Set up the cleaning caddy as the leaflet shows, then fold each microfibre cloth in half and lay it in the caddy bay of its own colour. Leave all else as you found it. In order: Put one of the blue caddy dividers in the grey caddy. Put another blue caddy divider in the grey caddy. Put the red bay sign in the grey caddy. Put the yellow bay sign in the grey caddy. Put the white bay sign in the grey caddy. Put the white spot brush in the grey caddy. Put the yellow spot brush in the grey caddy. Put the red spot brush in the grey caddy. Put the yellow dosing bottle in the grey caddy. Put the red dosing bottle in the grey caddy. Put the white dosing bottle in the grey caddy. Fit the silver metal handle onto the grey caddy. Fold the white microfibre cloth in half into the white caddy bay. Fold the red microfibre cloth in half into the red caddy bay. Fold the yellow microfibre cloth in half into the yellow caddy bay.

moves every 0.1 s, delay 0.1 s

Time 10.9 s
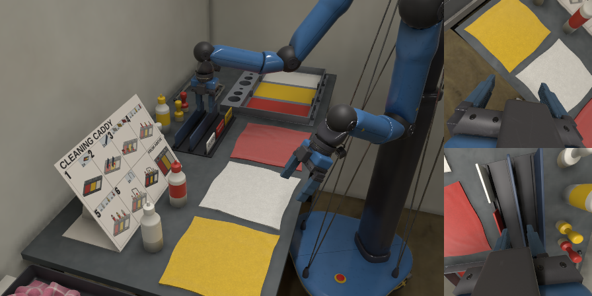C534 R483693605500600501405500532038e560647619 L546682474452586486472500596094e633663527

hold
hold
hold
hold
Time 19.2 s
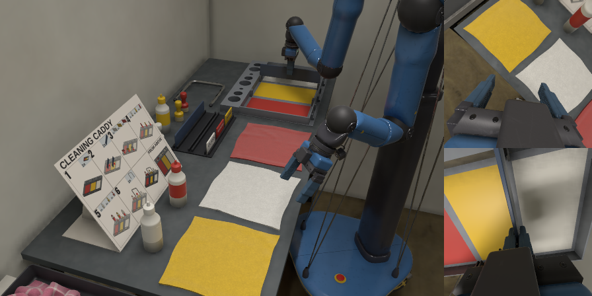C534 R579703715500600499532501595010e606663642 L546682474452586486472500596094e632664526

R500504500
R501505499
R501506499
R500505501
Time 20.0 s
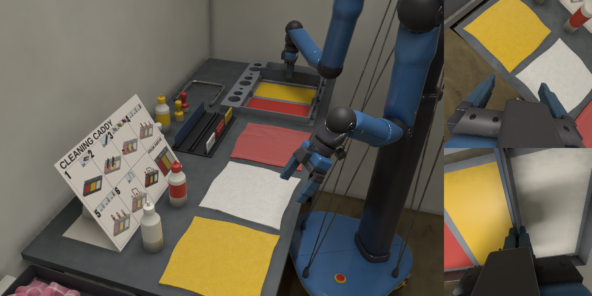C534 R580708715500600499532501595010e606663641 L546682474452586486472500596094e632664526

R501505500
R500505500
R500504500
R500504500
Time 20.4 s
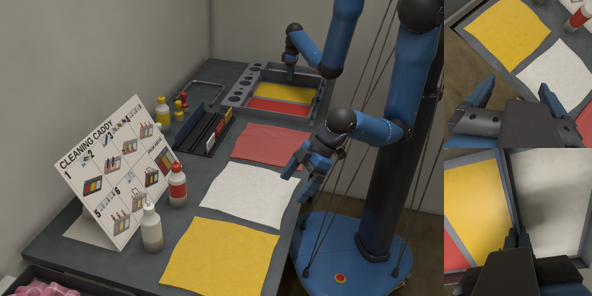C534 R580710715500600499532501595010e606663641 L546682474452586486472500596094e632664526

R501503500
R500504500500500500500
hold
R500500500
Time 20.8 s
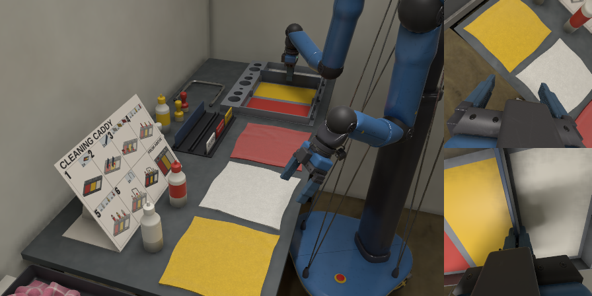C534 R580711715501600500532500595010e606663641 L546682473452586486472500596094e632664526

hold
hold
hold
hold
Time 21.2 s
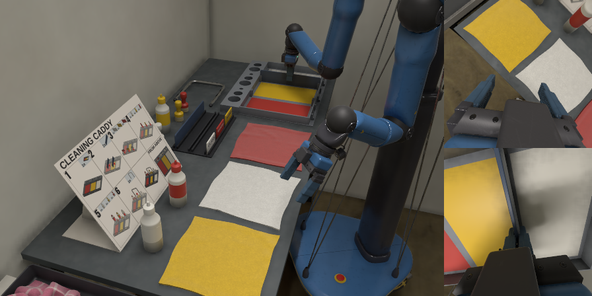C534 R580711715500600499532501595010e606663641 L546682474452586486472500596094e632664526

hold
R500501501
R500502500
R500503500
R500504500
R500505500
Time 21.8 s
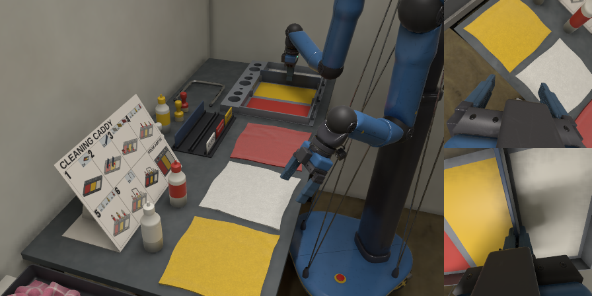C534 R580711715501600500532500595010e606663641 L546682473452586486472500596094e632664526

R500506500
hold
R500507500
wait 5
R500504500500500500524
R500501500
hold
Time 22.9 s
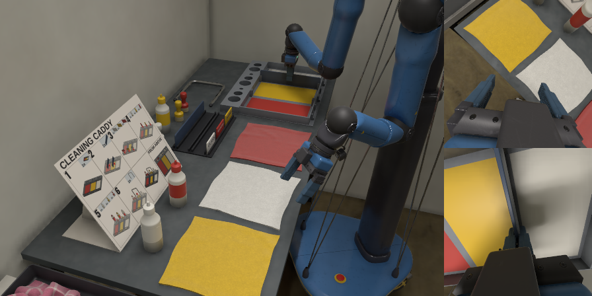C534 R580711715501600500532500595010e606663641 L546682473452586486472500596094e632664526

hold
hold
hold
R500499500
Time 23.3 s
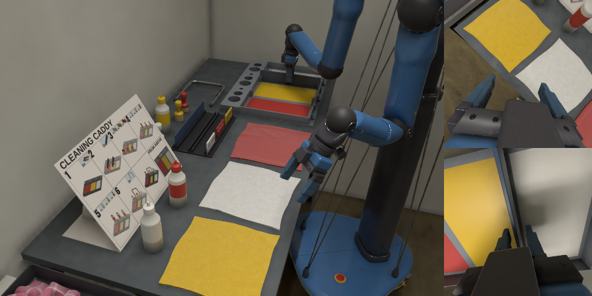C534 R580711715501600500532500595034e606663640 L546682474452586486472500596094e632664526

R500498500
R500491501
R499482501
R497472498500499500500
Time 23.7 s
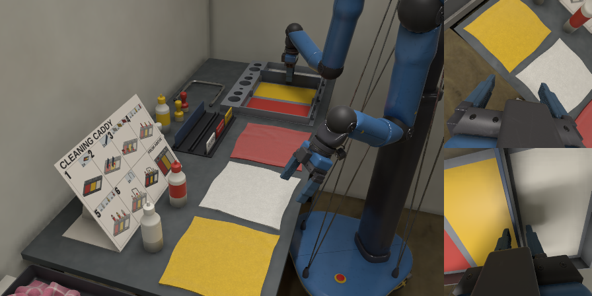C534 R580709715501600500532500595034e606663641 L546682474452586486472500596094e632664526

R492468493500497500500
R481478484500492500500
R470491475499487500500
R465499471499485500500
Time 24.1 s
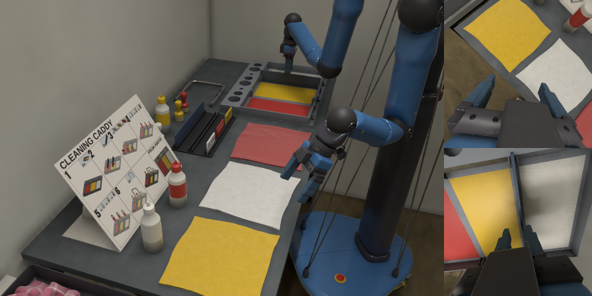C534 R574697710501600500524500597034e605663640 L546682474452586486472500596094e632664526

R464501471500485500500
R463500472500485500500
R463499472499484501500
R464498472499484501500
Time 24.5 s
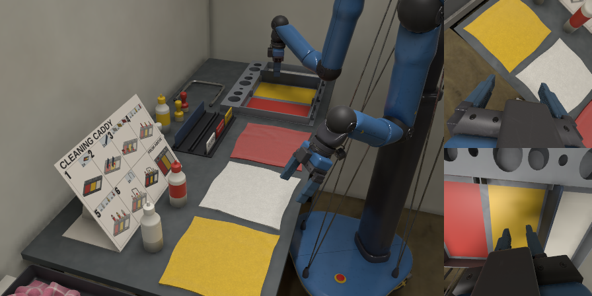C534 R557697697501600500500500600034e603663637 L546682474452586486472500596094e632664526

R464499471499485500500
R463499470500485500500
R463499471500485501500
R463498471499485501500
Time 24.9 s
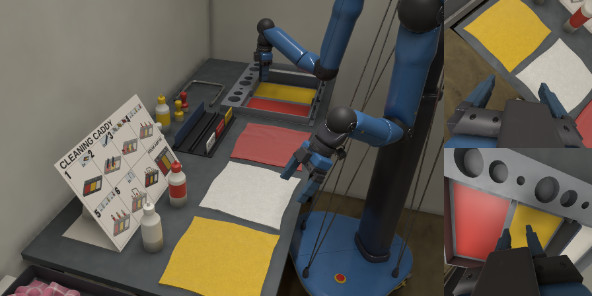C534 R541697684501600500477500597034e599663637 L546682474452586486472500596094e632664526

R462497471499485501500
R462497471499485501500
R462497471500485501500
R463497471500484500500
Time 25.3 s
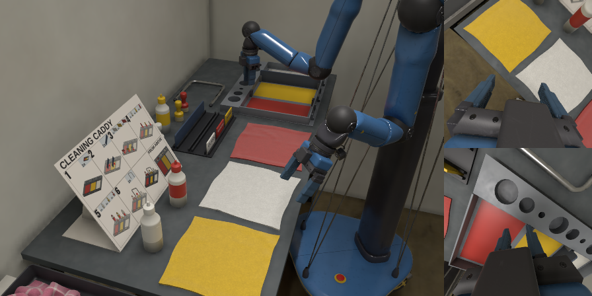C534 R524695671501600500455500589034e591661638 L546682474452586486472500596094e632664526

R465498470499484500500
R465499469499485501500
R466500468500485501500
R468500468500487501500
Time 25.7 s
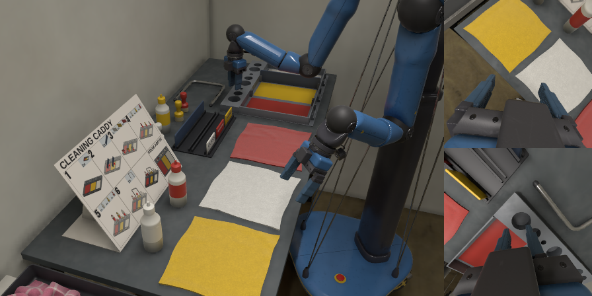C534 R508695658501600500435500576034e580658636 L546682474452586486472500596094e632664526

R468500467499488500500
R468499467499489500500
R468497467500489501500
R469497467500489501500
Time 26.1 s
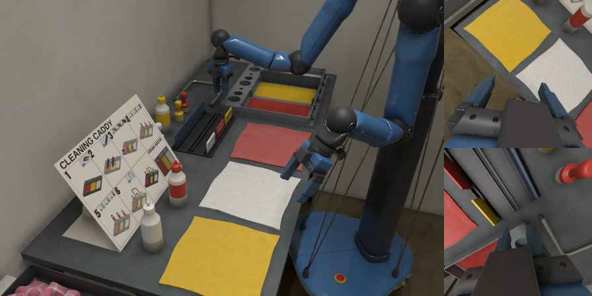C534 R494695643501600500422501563034e569654633 L546682474452586486472500596094e632664526

R469499466500489501500
R471500465500489500500
R472500464499489500500
R471499465499489501500
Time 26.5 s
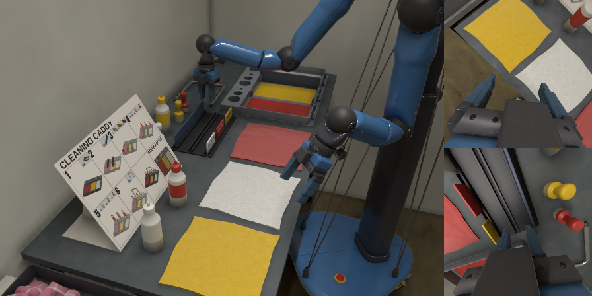C534 R480695628501600500412501548034e557647627 L546682474452586486472500596094e632664526

R470500468500489501500
R474504473500491501500
R480509477500493501500
R489512487
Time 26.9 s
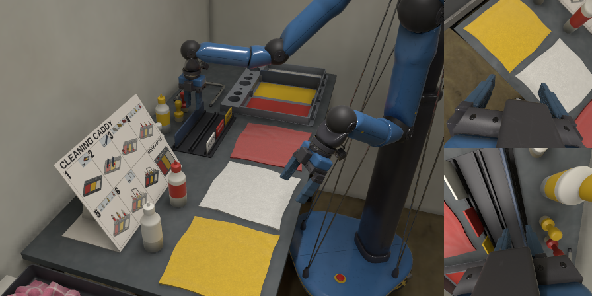C534 R469695615500600500407500536034e549639623 L546682474452586486472500596094e632664526

R497512496
R500507500499500500500
R500502501
hold
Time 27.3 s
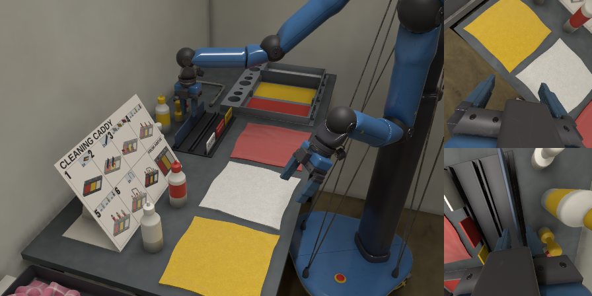C534 R466700612500600500405500532034e545636621 L546682474452586486472500596094e632664526

hold
hold
hold
hold
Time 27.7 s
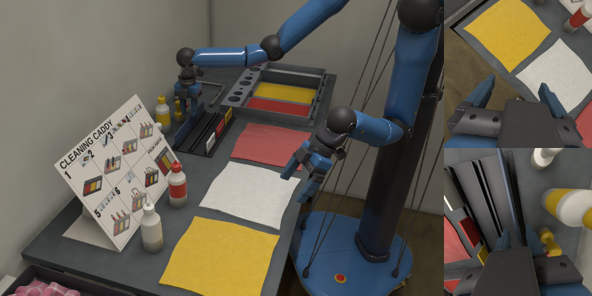C534 R466700612500600500405500532034e545636621 L546682474452586486472500596094e632664526

R501499499
hold
hold
hold
R500503500
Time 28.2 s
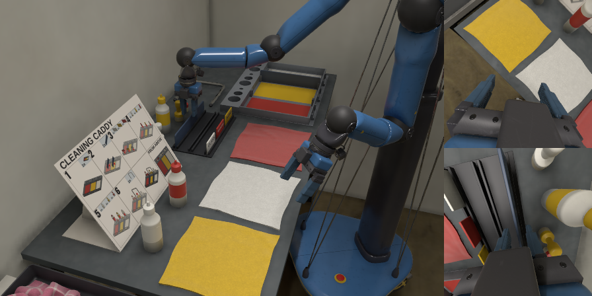C534 R466700612500600500405500533034e545636621 L546682474452586486472500596094e632664526

R500507500
R500511499
R500514499
R501515499
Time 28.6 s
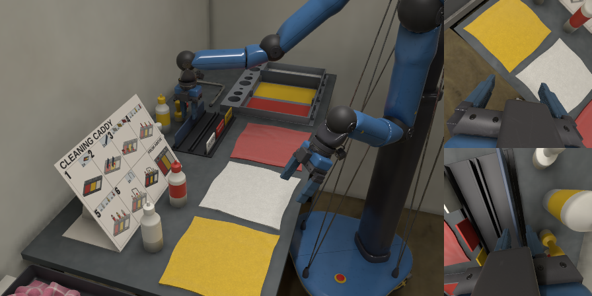C534 R466704611500600500405501533034e545635621 L546682474452586486472500596094e632664526

R501514499
R501510500
R501506500
hold
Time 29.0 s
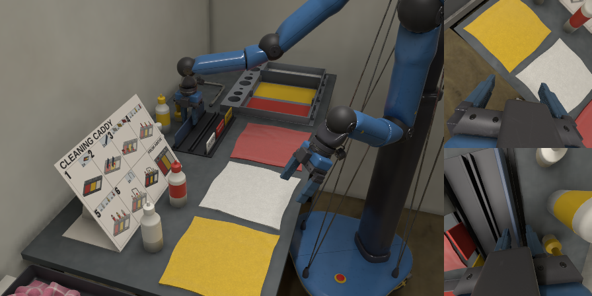C534 R467710611500600500405501533034e544634621 L546682474452586486472500596094e632664526

hold
hold
R500500500500500500466
hold
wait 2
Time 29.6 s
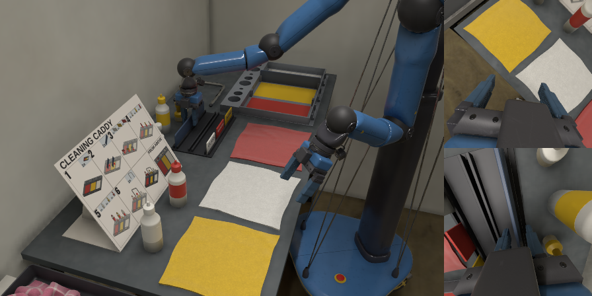C534 R467710611500600500405500533030e544634620 L546682474452586486472500596094e632664526

hold
hold
hold
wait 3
R501491501
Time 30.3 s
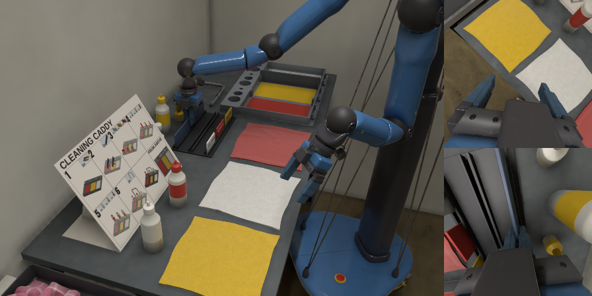C534 R467710611500600500405500533010e544634620 L546682474452586486472500596094e632664526

R501480501
R502470501
R503464504500501500500
R511472517500504500500
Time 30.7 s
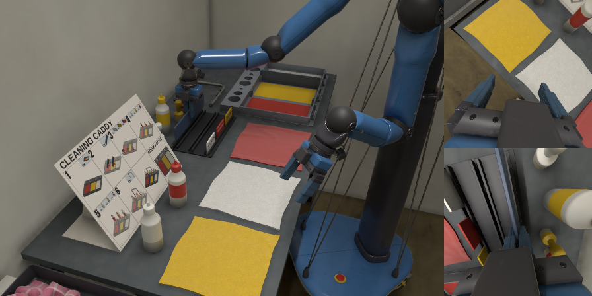C534 R467698612500600500406500533010e547638621 L546682474452586486472500596094e632664526

R518484531500508500500
R521494538500510499500
R521498540500510499500
R522500541500510499500
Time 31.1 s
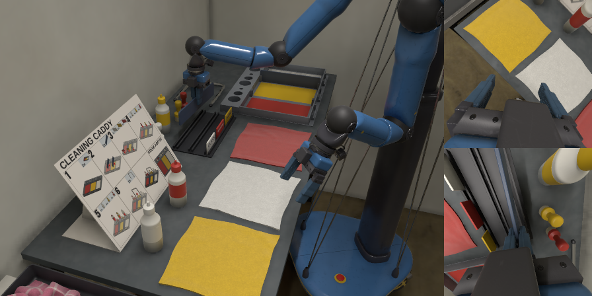C534 R475694625500600499410500544010e553643626 L546682474452586486472500596094e632664526

R523501541501510499500
R522501540501510500500
R521500540500511500500
R518501538500513500500
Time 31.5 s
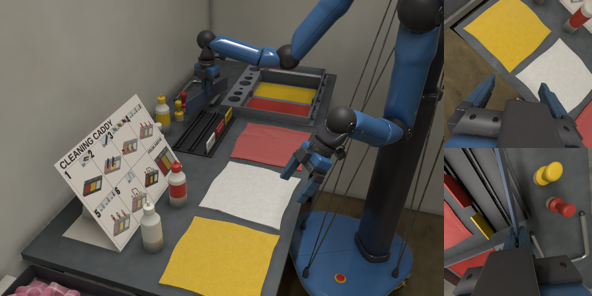C534 R485694643500600500418500557010e562649633 L546682474452586486472500596094e632664526

R516502535500514500500
R515502532500515499500
R514501529501516499500
R514501528501517500500
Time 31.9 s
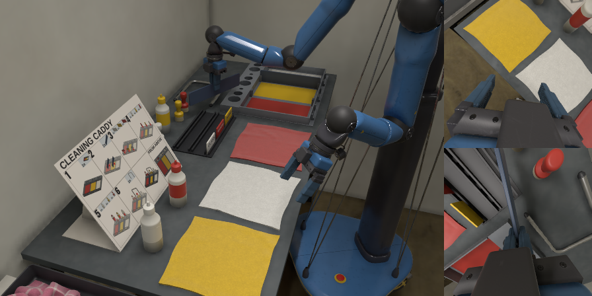C534 R493695660500600500436501577010e568652640 L546682474452586486472500596094e632664526

R514501528500517500500
R514501529500517500500
R513500529500517500500
R512500529500517500500
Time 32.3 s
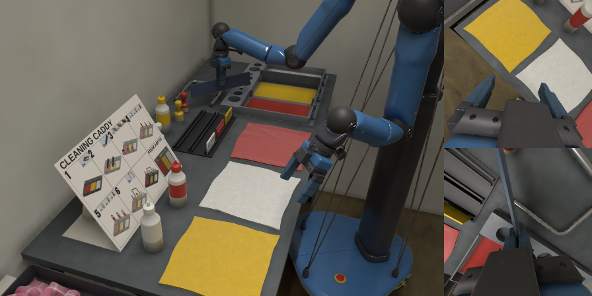C534 R498696671500600499455501589010e571653643 L546682474452586486472500596094e632664526

R512500529501517499500
R511501527501515499500
R509501523500513500500
R507500517500510500500
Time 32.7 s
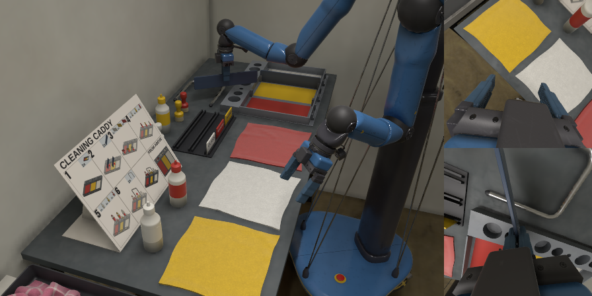C534 R503696684501600500478501598010e572653648 L546682474452586486472500596094e632664526

R505499511500506500500
R502499505
hold
R500499500
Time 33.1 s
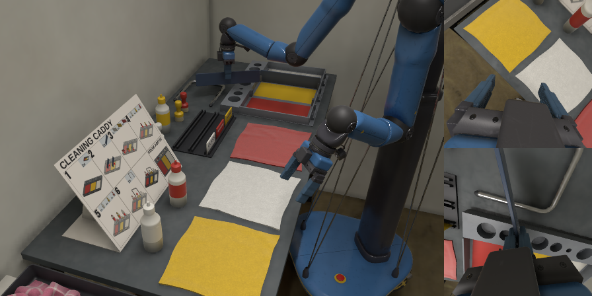C534 R505696688501600499486501599010e573653650 L546682474452586486472500596094e632664526

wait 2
B500506494
B500515484
B500526473
B499535463
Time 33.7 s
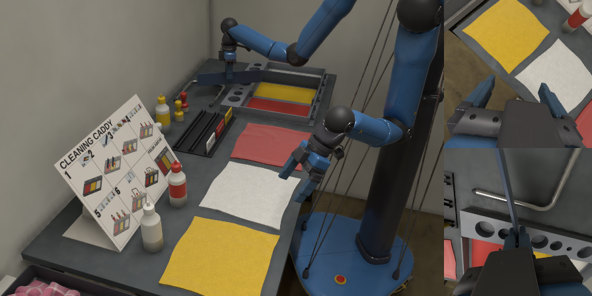C534 R509697689501600499489501599010e577653647 L543681473451586487475500597094e631664521

B500543454
B501549447
B501554443
B500555441
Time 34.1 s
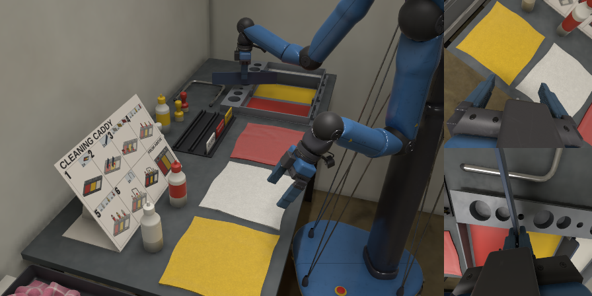C534 R526696686500600499502501600010e587653638 L533681468450586494487500599094e626664507

B501555441
B501553443
B501549447
B500542454
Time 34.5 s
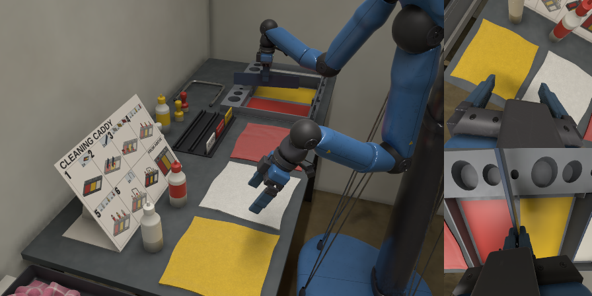C534 R553696679500600499522501598010e604653618 L515682464450586504507500600094e613664481

B500534463
B500525473
B500515483
hold
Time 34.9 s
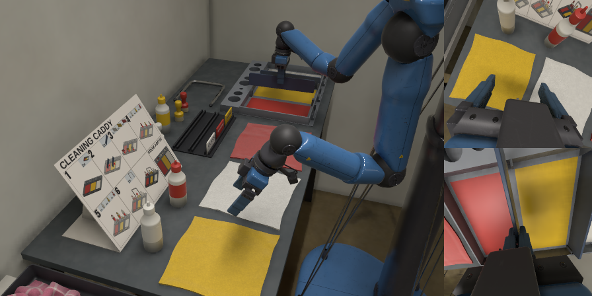C534 R565696674500600499532500595010e609653609 L506682464451587509518500598094e606664472

hold
hold
hold
hold
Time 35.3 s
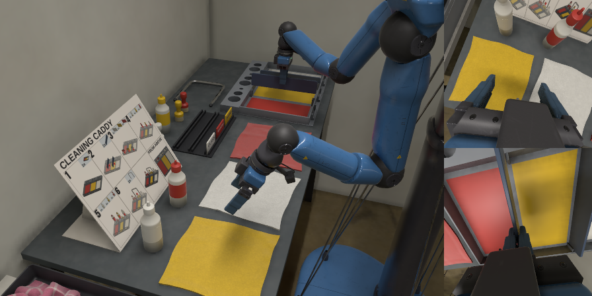C534 R566696675500600499533501595010e609653609 L506681465451586509518500598094e606664473

hold
hold
hold
hold
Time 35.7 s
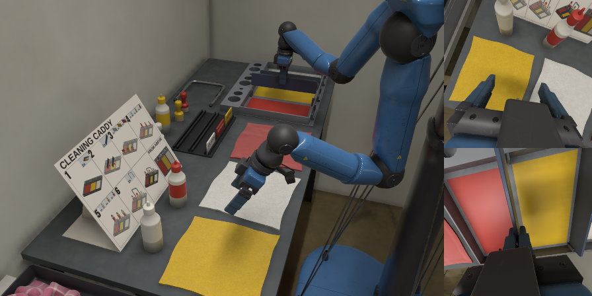C534 R566696674500600499532501595010e609653609 L505682464451586509518500598094e606664472

hold
hold
hold
hold
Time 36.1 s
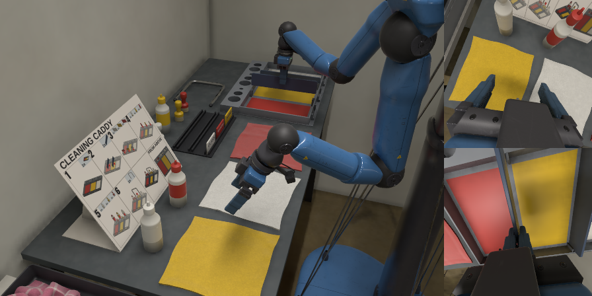C534 R566696674500600499533501595010e609653609 L506682465451586509518500598094e606664472

hold
R500501500
R500503500
R500505499
